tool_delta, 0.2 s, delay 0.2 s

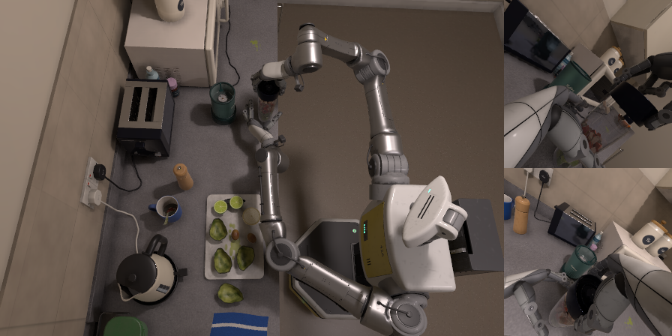R 102 1100 717, 0 100 0, -96 0 28, 73, tips 11 7 134, 26 95 136, 7 98 136, -11 46 60. L 94 1196 697, 32 15 94, 95 0 -32, 104, tips 9 10 133, 25 -111 135, 6 -113 135, -11 -113 131. Camera 2219, 3 94 35, 100 -4 0

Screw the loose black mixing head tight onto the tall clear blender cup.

R500499520500500500485t499537494i498481499m500480498r500500500 L500499546501500500500t500500500i500499499m500500500r500501500
